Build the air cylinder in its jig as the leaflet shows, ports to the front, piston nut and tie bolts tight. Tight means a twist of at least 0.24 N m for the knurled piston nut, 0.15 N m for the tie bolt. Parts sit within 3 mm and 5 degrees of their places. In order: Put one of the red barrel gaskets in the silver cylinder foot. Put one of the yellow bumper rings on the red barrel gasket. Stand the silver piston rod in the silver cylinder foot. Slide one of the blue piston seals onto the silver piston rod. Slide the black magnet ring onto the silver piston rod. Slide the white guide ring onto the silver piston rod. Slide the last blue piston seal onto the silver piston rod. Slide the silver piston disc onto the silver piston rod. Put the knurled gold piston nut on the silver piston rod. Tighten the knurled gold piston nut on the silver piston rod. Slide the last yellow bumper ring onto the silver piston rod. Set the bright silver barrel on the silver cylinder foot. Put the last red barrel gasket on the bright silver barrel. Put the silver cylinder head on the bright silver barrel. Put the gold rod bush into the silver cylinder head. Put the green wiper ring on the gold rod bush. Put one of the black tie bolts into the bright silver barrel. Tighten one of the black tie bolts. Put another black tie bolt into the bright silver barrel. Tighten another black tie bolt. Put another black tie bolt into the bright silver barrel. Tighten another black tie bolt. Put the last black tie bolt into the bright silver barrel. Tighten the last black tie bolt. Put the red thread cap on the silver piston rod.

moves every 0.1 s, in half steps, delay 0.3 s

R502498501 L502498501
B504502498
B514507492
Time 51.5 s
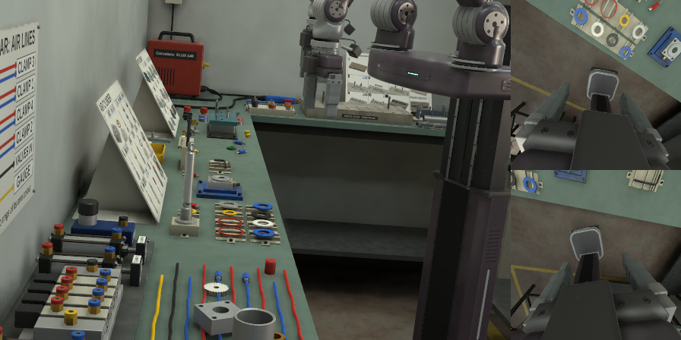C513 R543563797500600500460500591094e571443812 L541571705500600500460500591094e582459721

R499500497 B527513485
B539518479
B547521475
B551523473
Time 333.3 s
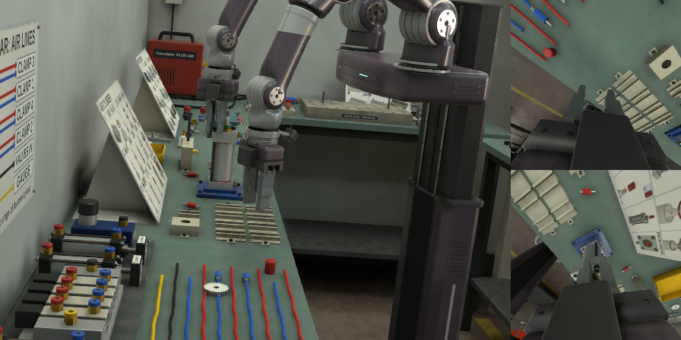C513 R481596753500600500401500514018e515481772 L509614649500600500442500582039e539497670

R495498504500592500500
R494498506498610499500
R493498507499614502500
R493498507500616500500
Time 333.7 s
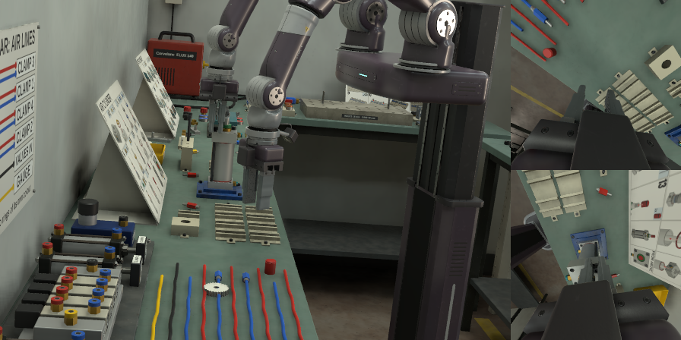C513 R481596753500600500401500511012e515481772 L509614649500600500442500582039e539497670

R493498510500614500500
R495500511499610502500
R497500512499602502500
R499500509500564500500
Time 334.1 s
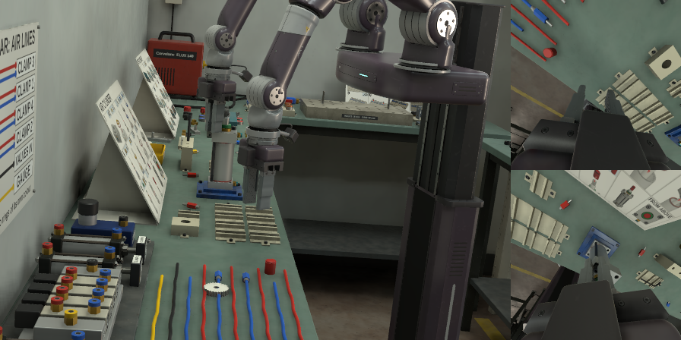C513 R479596754500600500437500577012e514482772 L509614649500600500442500582039e539497670

R498500506500516500515
R499498502502456501505
R501498498502408501500
R506498494500388500500
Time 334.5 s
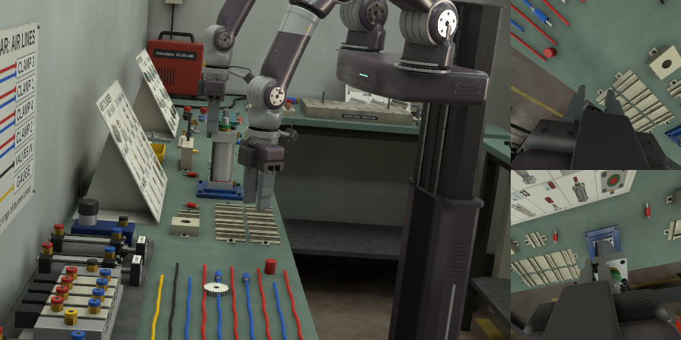C513 R479596755500600500502500600012e514482773 L509614649500600500442500582039e539497670

R509498494500386500500
R511498495500386500500
R511498498500386500500
R510498499500388500500
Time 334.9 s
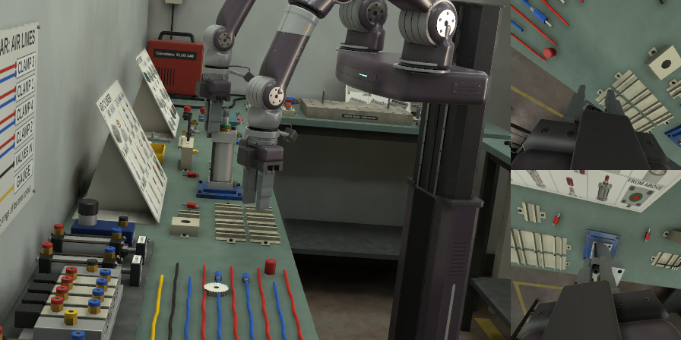C513 R479596754500600500439500579017e515481772 L509614649500600500442500582039e539497670

R509498501500398500500
R506498502500436500500
R503498502500484500483
R498498503500542500500
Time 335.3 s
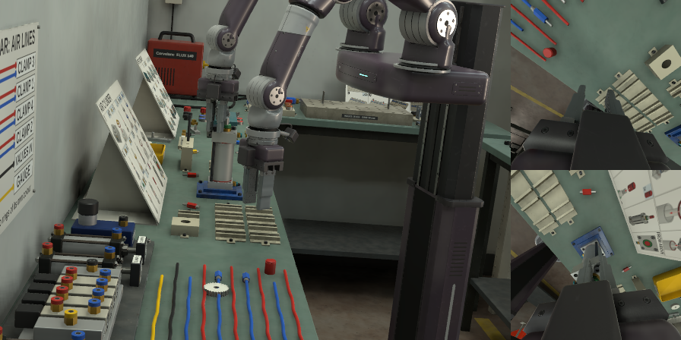C513 R481596753500600500400500505017e515481772 L509614649500600500442500582039e539497670

R494498506500592500500
R496498507500612500500
R494498508499616502500
R495498511499616502500
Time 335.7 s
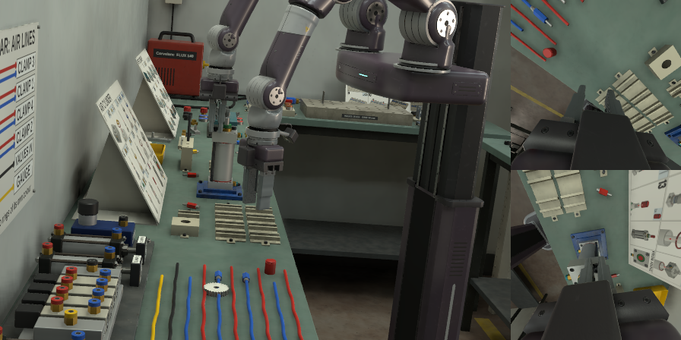C513 R481596753500600500400500510012e515481772 L509614649500600500442500582039e539497670

R497500512500616500500
R497500512500612500500
R498500513500602500500
R501500510500566500500
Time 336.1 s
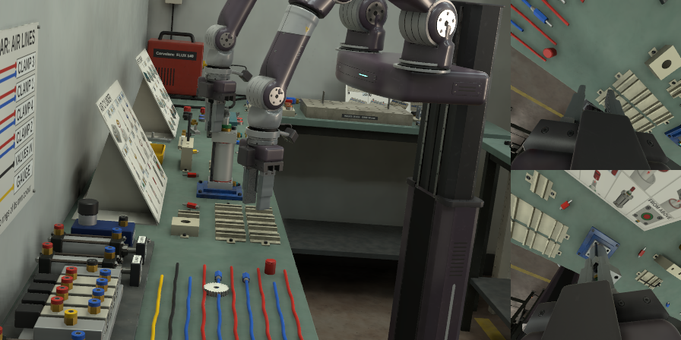C513 R479596754500600500436500577012e515481773 L509614649500600500442500582039e539497670

R500500507500526500500
hold
hold
hold
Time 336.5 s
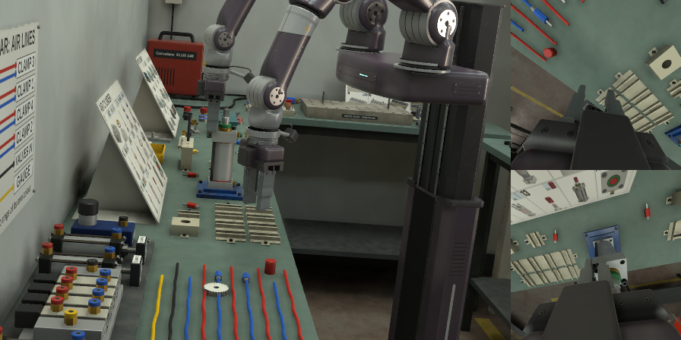C513 R479596755500600500501500600012e514481774 L509614649500600500442500582039e539497670

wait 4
R499500504502492501515
R502498501502452501506
R503496495500408500500
R504496493500388500500
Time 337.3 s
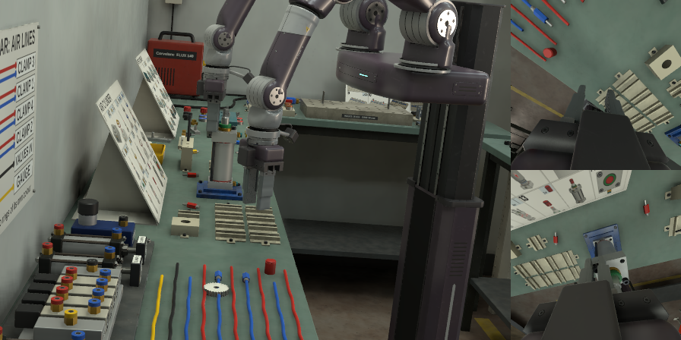C513 R479596755500600500502500600027e514481774 L509614649500600500442500582039e539497670

R506498494500386500500
R508498496500386500500
R509498497500386500500
R510498499500390500500
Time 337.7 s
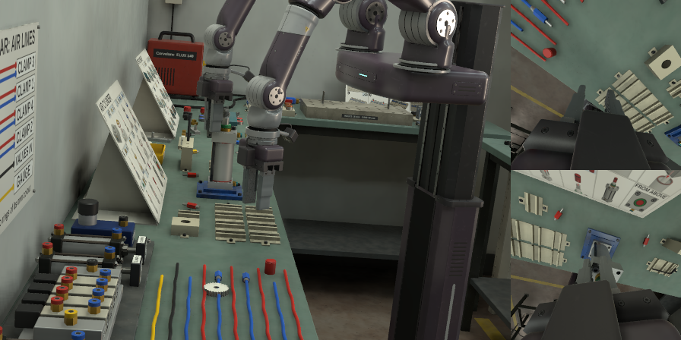C513 R479596754500600500430500572018e515481773 L509614649500600500442500582039e539497670

R509500501500400500500
R506500502500436500500
R503498502500482500482
R501498503499542502500
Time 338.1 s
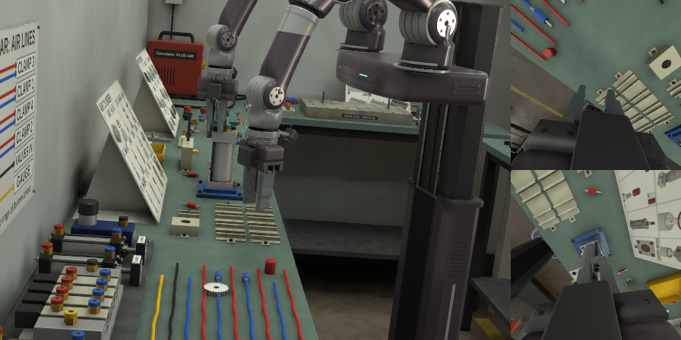C513 R481596753500600500400500496018e515481772 L509614649500600500442500582039e539497670

R496498502500592500500
R494500506500612500500
R494500506500614500500
R494498508500614500500
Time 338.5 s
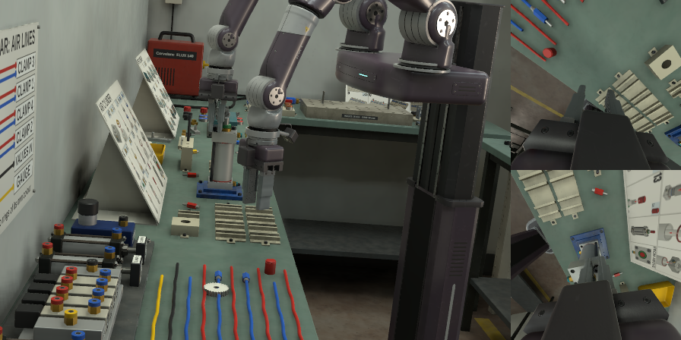C513 R481596753500600500401500511012e515481772 L509614649500600500442500582039e539497670

R495498511499614502500
R497498512499612502500
R499498512500602500500
R499498509500564500500
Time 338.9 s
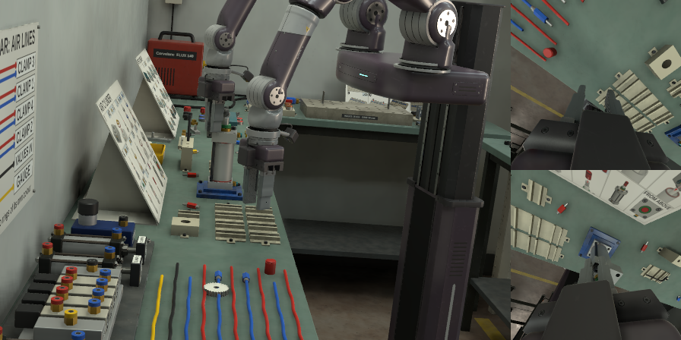C513 R479596754500600500455500589012e514481773 L509614649500600500442500582039e539497670

R498498506500516500515
R499498502500456500505
R502500497502408501500
R507500493502388501500
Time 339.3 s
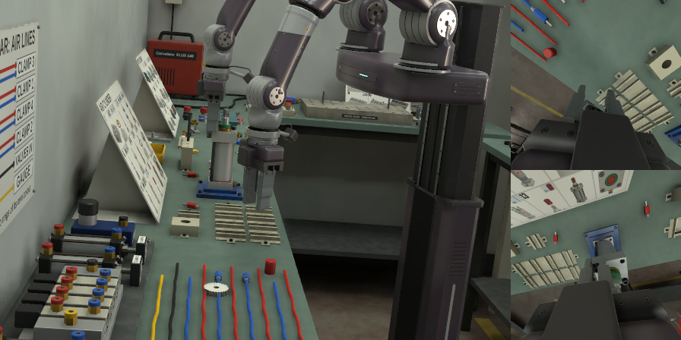C513 R479596755500600500502500600015e514481773 L509614649500600500442500582039e539497670

R509498494500386500500
R511496495500386500500
R511498498500386500500
R510498499500388500500
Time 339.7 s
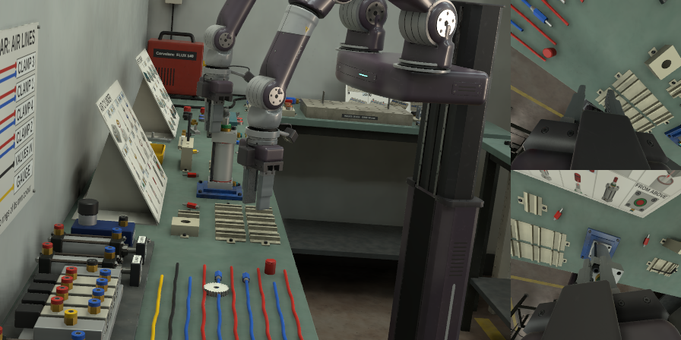C513 R479596754500600500439500579017e514482773 L509614649500600500442500582039e539497670

R509498501500398500500
R506498502500436500500
R502498501500484500483
R496498502500544500500
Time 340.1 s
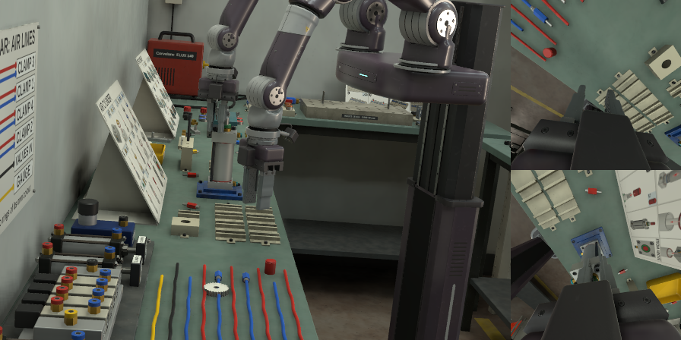C513 R481596753500600500400500496017e516481772 L509614649500600500442500582039e539497670

R495498504500592500500
R494498506499612502500
R494498508499614502500
R495498511500614500500
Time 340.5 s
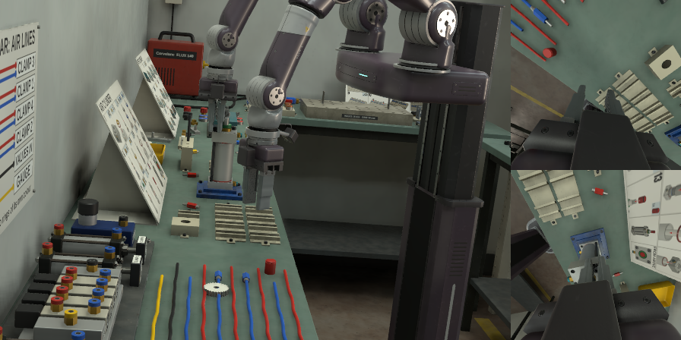C513 R481596753500600500401500511012e515481772 L509614649500600500442500582039e539497670

R497498512500614500500
R497498512500612500500
R499498512500602500500
R499498509500564500500
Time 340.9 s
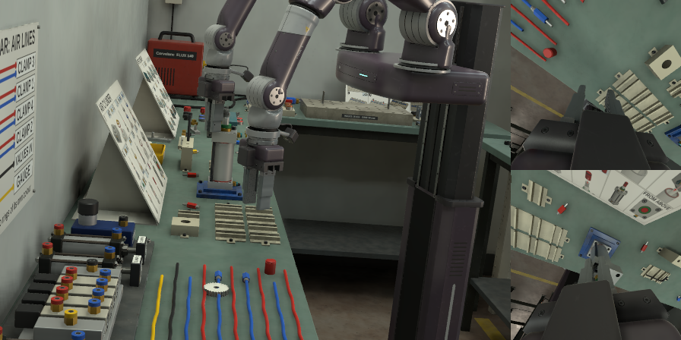C513 R479596754500600500455500589012e514481773 L509614649500600500442500582039e539497670

R500498507500524500500
hold
hold
hold
